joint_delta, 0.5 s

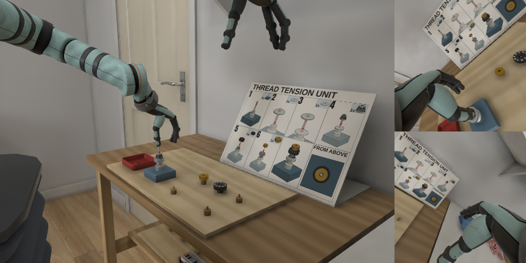R joints 120 32 -99 90 -119 78 -115, 509 38 382, 0 0 -100, 100 0 0, 81, tips 13 -10 103, 18 89 104, 3 89 105. L joints 35 79 -57 113 53 -73 107, 444 392 129, 0 0 -100, -89 -45 0, 42, tips 13 -13 105, 19 -67 106, 5 -67 105. Torso joints 341. Base. Camera 234 -437 367, 33 91 -24, 94 -35 -1

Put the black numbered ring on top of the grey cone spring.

R501500500501500501501500 L605302463367514388527502t500501500i500500500m500499500 B500500500
